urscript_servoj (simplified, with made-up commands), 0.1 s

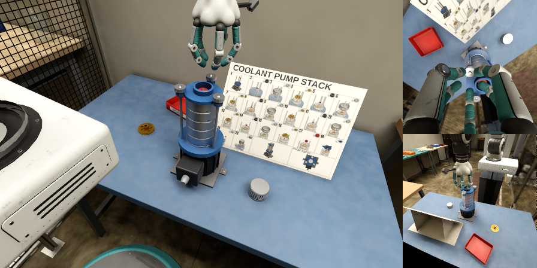R joints 10 16 115 0 49 168, 518 -82 351, 0 0 -100, -100 -2 0, 37, tips 0 -26 147, 25 -8 146, 16 21 146, -16 21 147, -25 -8 146. Torso joints 804. Base. Camera 34 -304 584, 66 33 -68, 48 -88 3
servoj([0.1803, 0.2775, 2.0120, 0.0037, 0.8507, 2.9354])
rq_move(195)
set_thumb([0.000, -0.026, 0.147])
set_index([0.025, -0.008, 0.146])
set_middle([0.016, 0.021, 0.146])
set_ring([-0.016, 0.021, 0.147])
set_little([-0.025, -0.008, 0.146])
set_torso([0.804])
set_base([0.000, 0.000, 0.0000])

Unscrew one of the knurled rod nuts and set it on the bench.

servoj([0.1812, 0.3040, 2.0262, 0.0039, 0.8101, 2.9344])
set_index([0.025, -0.008, 0.147])
set_middle([0.015, 0.022, 0.147])
set_little([-0.025, -0.008, 0.147])
set_base([0.000, 0.000, -0.0001])
